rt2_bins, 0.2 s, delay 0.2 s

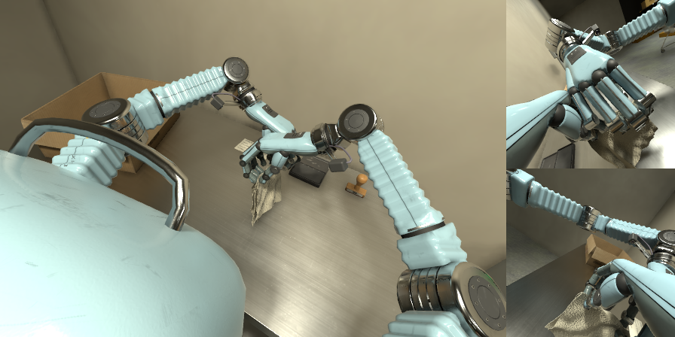R 506 71 1060, -17 -1 -99, -9 100 0, 1, tips 16 83 124, 25 100 127, 6 102 127, -11 99 123, -27 101 107. L 591 71 1047, -17 -2 -99, -8 100 0, 1, tips 17 -82 124, 24 -100 127, 6 -101 127, -11 -98 122, -27 -100 107. Camera 135 -91 1462, 66 33 -68, 51 -85 9

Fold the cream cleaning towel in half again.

0 127 142 121 128 128 128 255 128 128 128 128 128 128 128 128 128 128 128 128 128 128 128 127 142 121 128 128 128 255 128 128 128 128 128 128 128 128 128 128 128 128 128 128 128
